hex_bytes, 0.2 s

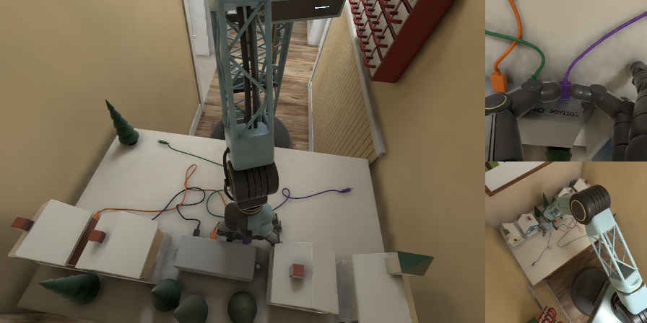R 26 647 168, 0 99 -14, 100 0 -2, 8, tips 0 -18 158, 30 95 177, 0 13 160, -30 95 177. Base. Camera 676, 2 84 54, 100 -2 0

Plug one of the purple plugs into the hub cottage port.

80B807800800800800EFB8007CE81980080080080084B81A800800800800800800
